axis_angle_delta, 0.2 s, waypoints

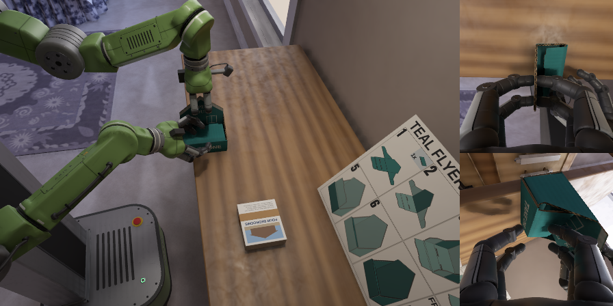R 445 30 817, 75 35 -56, -9 89 44, 39, tips 19 -28 146, 18 27 146, -18 29 147, -18 -28 146. L 468 98 864, 1 3 -100, -14 -99 -3, 0, tips 18 5 129, 18 -9 129, -18 -9 129, -18 6 127. Base. Camera 369 -500 1406, 19 60 -78, 96 -28 1

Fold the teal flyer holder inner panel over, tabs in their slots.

right position: 0.5 0.7 -1.4; rotation: -0.32 0.93 -0.17 2.8; gripper: 5.1; thumb: 0.0 0.0 0.0; index: 0.0 1.2 0.2; middle: 0.0 0.0 0.0; ring: 0.0 0.0 0.0
left position: -0.2 0.0 -0.6; rotation: -0.31 0.92 0.25 0.6; thumb: 0.0 -1.4 -1.2; index: 0.1 2.0 -1.3; middle: 0.1 2.0 -1.1; ring: 0.1 -1.9 -1.6
base: 0.0 0.0 0.0
